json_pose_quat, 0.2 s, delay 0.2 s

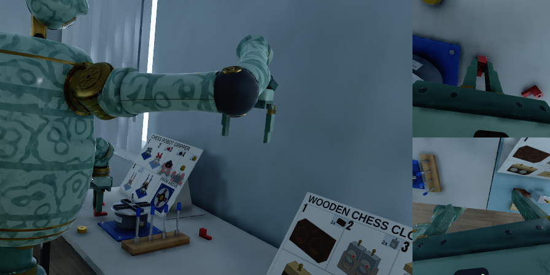R 346 -453 402, 0 0 -100, 0 -100 0, 110. L 409 136 45, 0 -1 -100, 36 93 0, 15. Base. Camera -598 -941 528, 83 54 -13, 55 -83 10
{"right": {"position": [0.346, -0.453, 0.402], "rotation": [0.001, 1.000, 0.001, 0.000], "gripper": 0.110}, "left": {"position": [0.409, 0.136, 0.045], "rotation": [0.002, 0.182, 0.983, -0.002], "gripper": 0.015}, "base": [0.000, 0.000, 0.000]}

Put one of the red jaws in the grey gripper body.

{"left": {"position": [0.378, 0.103, 0.115], "rotation": [0.001, 0.182, 0.983, -0.002], "gripper": 0.000}}
